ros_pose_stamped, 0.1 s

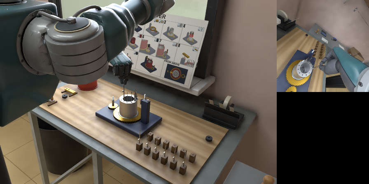R 482 -23 207, -5 -10 -99, -32 -94 11, 0, tips 15 39 124, 17 50 125, 6 45 62, -10 42 56, -22 42 51. Base. Camera -275 -455 636, 79 38 -48, 45 -89 4
pose: {position: {x: 0.4822, y: -0.0231, z: 0.2066}, orientation: {x: 0.985, y: -0.162, z: -0.017, w: 0.054}}
gripper: {position: 0.0000}
thumb: {thumb_x: 0.0146, thumb_y: 0.0394, thumb_z: 0.1242}
index: {index_x: 0.0167, index_y: 0.0505, index_z: 0.1251}
middle: {middle_x: 0.0062, middle_y: 0.0447, middle_z: 0.0623}
ring: {ring_x: -0.0104, ring_y: 0.0421, ring_z: 0.0563}
little: {little_x: -0.0220, little_y: 0.0422, little_z: 0.0507}
base: {forward: 0.0000, left: 0.0000, turn_left: 0.000}

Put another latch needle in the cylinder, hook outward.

pose: {position: {x: 0.4822, y: -0.0223, z: 0.2044}, orientation: {x: 0.985, y: -0.162, z: -0.018, w: 0.053}}
thumb: {thumb_x: 0.0168, thumb_y: 0.0530, thumb_z: 0.1194}
index: {index_x: 0.0187, index_y: 0.0378, index_z: 0.1198}
middle: {middle_x: 0.0062, middle_y: 0.0447, middle_z: 0.0622}
ring: {ring_x: -0.0106, ring_y: 0.0423, ring_z: 0.0562}
little: {little_x: -0.0216, little_y: 0.0422, little_z: 0.0506}
base: {forward: -0.0001, left: 0.0001, turn_left: 0.000}
